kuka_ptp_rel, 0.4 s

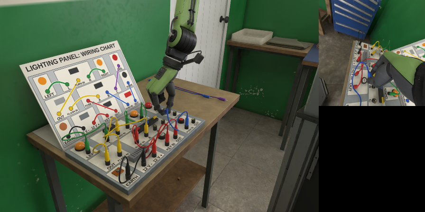R joints -63 76 110 -25 90, 222 -426 950, -17 8 -98, 95 -24 -18, 0, tips 16 37 124, 16 58 126, 7 45 63, -10 43 56. Torso joints 920. Camera 705 72 1332, -60 -65 -47, -74 67 1

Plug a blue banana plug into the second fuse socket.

PTP_REL {A1 0.77, A2 -1.56, A3 -13.09, A4 22.71, A5 1.69}
